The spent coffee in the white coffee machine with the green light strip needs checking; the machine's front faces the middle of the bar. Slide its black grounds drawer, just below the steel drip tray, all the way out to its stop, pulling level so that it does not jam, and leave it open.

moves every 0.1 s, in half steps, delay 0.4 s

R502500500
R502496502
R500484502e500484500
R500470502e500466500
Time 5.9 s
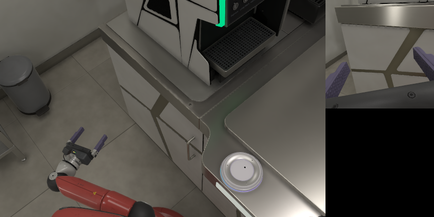C557 R406798423547507588587480455110e456785333

R502456500e500458500
R502448500e502458500
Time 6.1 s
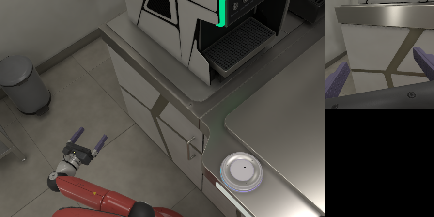C557 R406798422547507588587480455110e456785333

R502448500e500458500
R502456502e500458500
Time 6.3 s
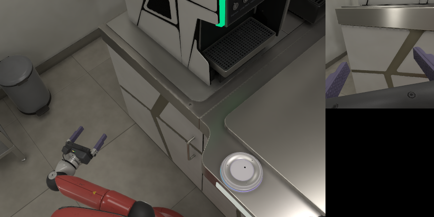C557 R406795423547507588587480455110e456784333

R502460502e500460500
R500460502e500460500
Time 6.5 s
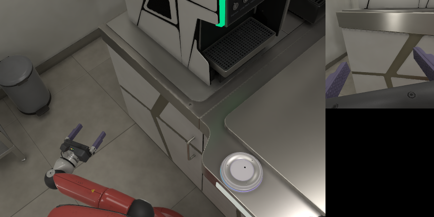C557 R406790423547507588587480455110e456779333

R500460500e500460500
R502462500e500460500
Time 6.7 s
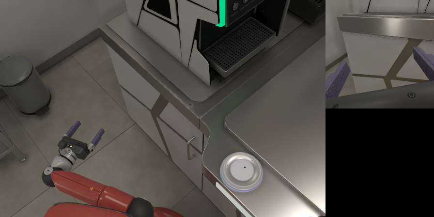C557 R406785422547507588587480455110e456774333

R502462502e500460500
R502466502e498460500
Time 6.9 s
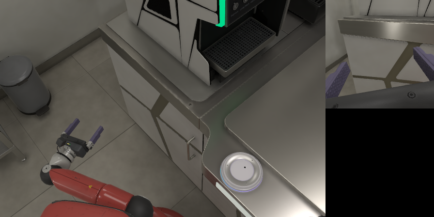C557 R406780423547507588587480455110e456770333

R502480502e498466500
hold
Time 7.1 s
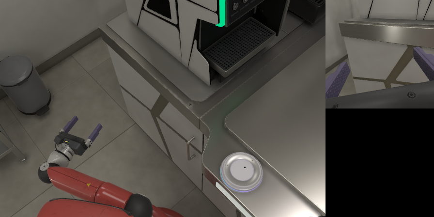C557 R406776422547507588587480455110e456765333

hold
hold
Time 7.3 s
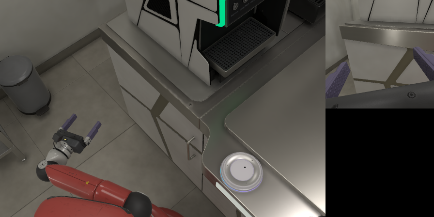C557 R406773423547507588587480455110e456761333

hold
R502498500
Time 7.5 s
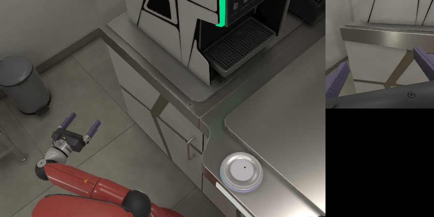C557 R406770423547507588587480455110e456757333

R510498501498500502460
R529496506497502504460
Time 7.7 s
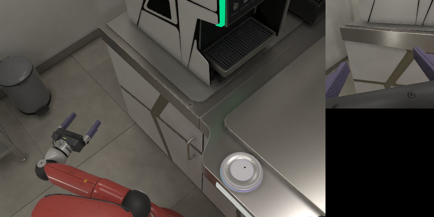C557 R406770423547507588587480455110e456757333

R557492514495506505460
R582490519491508509460
R596490519490508511460
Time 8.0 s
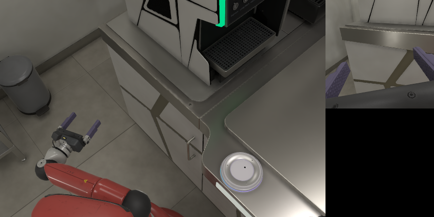C557 R406770423547507588587480455110e456757333

R600490520490508513462
R600490520488510513500
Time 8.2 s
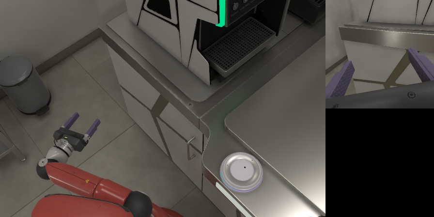C557 R409770423548508588587480455086e458757332

R600490520488510513500
R600490520490510515500e530516486
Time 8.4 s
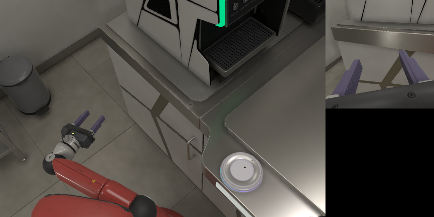C557 R417769425550513586586481452057e462759328

R600490520490510515500
R598490519488510515500
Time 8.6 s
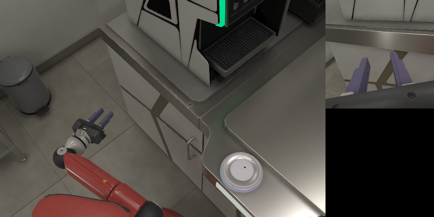C557 R426768427552516584585483451036e466761325

R599490517490510515500
R599490517490510513500
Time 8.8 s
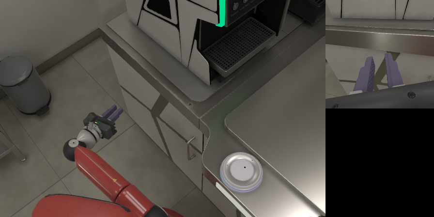C557 R439767429554524580584485448019e469763322

R599490515490508513500
R599488515492506513500e519506507
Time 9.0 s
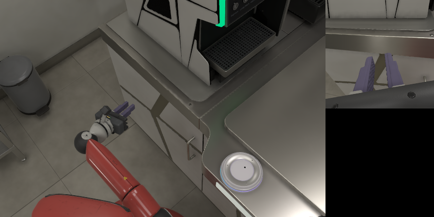C557 R451766432555531577583488445019e472765321

R597488515494506511500e521506511
R597488517495506509500
